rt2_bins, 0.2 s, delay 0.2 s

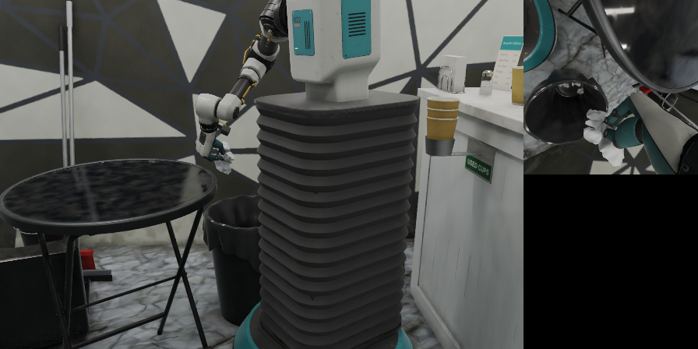R 107 -455 708, -74 -35 -58, 66 -21 -72, 0, tips 15 36 125, 24 47 125, 6 47 126, -10 43 56, -22 42 51. Base. Camera 808 979 1119, -50 -82 -29, -85 52 -1

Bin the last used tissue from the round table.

0 104 118 101 135 125 123 255 128 128 128 128 128 128 128 128 128 128 128 128 128 128 128 128 128 128
